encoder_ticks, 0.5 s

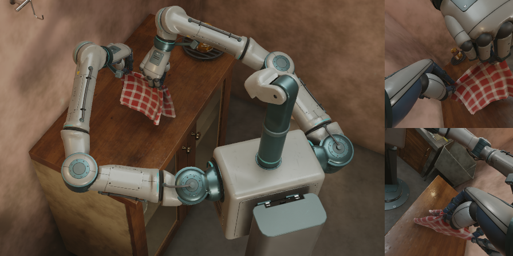R joints 109 -11 98 47 -17 -113 -34, 464 197 1116, 17 -5 -98, -68 71 -16, 0, tips 15 42 122, 22 56 121, 7 53 125, -8 29 64, -17 31 56. L joints 119 76 81 96 -39 -76 -5, 552 283 1117, 14 -14 -98, -68 71 -19, 0, tips 17 -42 123, 23 -57 122, 6 -52 124, -8 -29 64, -17 -31 56. Torso joints 777. Camera -656 421 2358, 59 -18 -79, -27 -96 1
3289,1925,3167,2586,1858,764,1664,0,15,42,122,22,56,121,7,53,125,-8,29,64,-17,31,56,3406,2913,2968,3142,1603,1182,1993,0,17,-42,123,23,-57,122,6,-52,124,-8,-29,64,-17,-31,56,777

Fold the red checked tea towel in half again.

3318,1922,3123,2542,1839,698,1635,0,19,69,108,21,49,119,5,36,115,-8,29,63,-16,31,57,3357,2888,2968,3143,1583,1376,1897,0,19,-71,107,21,-47,119,4,-36,115,-9,-29,63,-16,-31,57,777
